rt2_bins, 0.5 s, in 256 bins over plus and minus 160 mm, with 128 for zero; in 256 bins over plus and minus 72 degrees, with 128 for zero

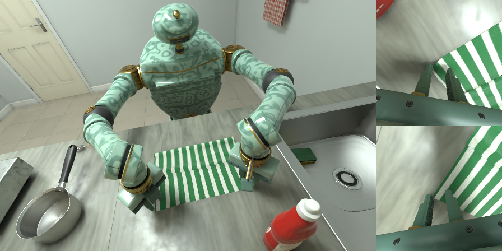R 711 -164 831, 0 1 -100, -72 70 1, 24. L 702 120 831, -1 1 -100, -71 -71 0, 26. Camera 929 -21 1312, -72 -1 -69, 13 98 -14

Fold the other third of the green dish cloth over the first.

0 131 133 118 128 128 128 200 129 128 118 128 127 128 195
